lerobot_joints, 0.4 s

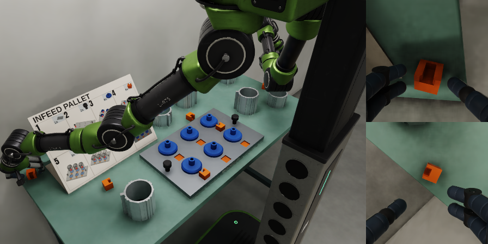R joints 46 14 100 -42 -108 -107, 350 -600 122, 0 0 -100, 71 71 0, 49, tips 0 -34 145, 12 33 147, -12 33 146. L joints 37 41 40 5 -44 -143, 665 573 30, 31 -34 -89, 42 89 -19, 49, tips 0 34 145, 12 -33 146, -12 -32 146. Torso joints 672. Base. Camera -265 731 864, 53 -57 -62, -73 -68 0
{"right_j1.pos": 46.1, "right_j2.pos": 14.3, "right_j3.pos": 99.8, "right_j4.pos": -42.4, "right_j5.pos": -107.6, "right_j6.pos": -106.7, "right_grip.pos": 39, "right_thumb_x.pos": 0.0, "right_thumb_y.pos": -33.6, "right_thumb_z.pos": 145.0, "right_index_x.pos": 11.5, "right_index_y.pos": 32.7, "right_index_z.pos": 146.6, "right_middle_x.pos": -11.5, "right_middle_y.pos": 32.8, "right_middle_z.pos": 146.4, "left_j1.pos": 37.0, "left_j2.pos": 40.7, "left_j3.pos": 40.0, "left_j4.pos": 4.9, "left_j5.pos": -44.2, "left_j6.pos": -143.3, "left_grip.pos": 39, "left_thumb_x.pos": 0.0, "left_thumb_y.pos": 33.7, "left_thumb_z.pos": 145.1, "left_index_x.pos": 11.5, "left_index_y.pos": -32.7, "left_index_z.pos": 146.3, "left_middle_x.pos": -11.5, "left_middle_y.pos": -32.4, "left_middle_z.pos": 146.0, "t1.pos": 672.4, "forward.pos": 0.0, "left.pos": 0.0, "turn_left.pos": 0.0}

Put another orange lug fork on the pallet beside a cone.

{"right_j1.pos": 46.1, "right_j2.pos": 14.3, "right_j3.pos": 99.8, "right_j4.pos": -42.4, "right_j5.pos": -107.6, "right_j6.pos": -106.7, "right_grip.pos": 39, "right_thumb_x.pos": 0.0, "right_thumb_y.pos": -33.6, "right_thumb_z.pos": 145.0, "right_index_x.pos": 11.5, "right_index_y.pos": 32.7, "right_index_z.pos": 146.5, "right_middle_x.pos": -11.5, "right_middle_y.pos": 32.9, "right_middle_z.pos": 146.3, "left_j1.pos": 37.0, "left_j2.pos": 41.0, "left_j3.pos": 39.0, "left_j4.pos": 4.9, "left_j5.pos": -43.4, "left_j6.pos": -143.3, "left_grip.pos": 27, "left_thumb_x.pos": 0.0, "left_thumb_y.pos": 24.2, "left_thumb_z.pos": 145.1, "left_index_x.pos": 11.5, "left_index_y.pos": -22.7, "left_index_z.pos": 146.3, "left_middle_x.pos": -11.5, "left_middle_y.pos": -23.4, "left_middle_z.pos": 146.0, "t1.pos": 672.3, "forward.pos": 0.0, "left.pos": 0.0, "turn_left.pos": 0.0}
